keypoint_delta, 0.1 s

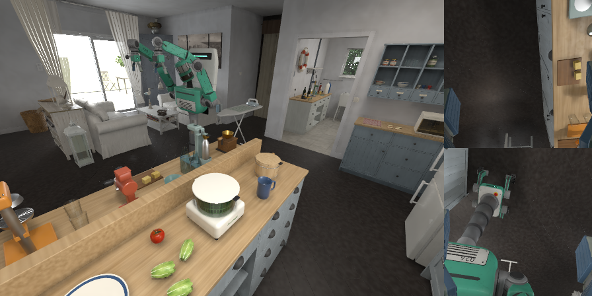R -758 133 1802, 0 100 0, -76 0 65, 116. L -487 126 1591, 0 100 0, 80 0 -60, 116. Base. Camera 804, 2 44 90, 100 -3 0

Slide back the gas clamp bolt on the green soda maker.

R502499500500501499500500499 L537524469487501534510499478 B500500500
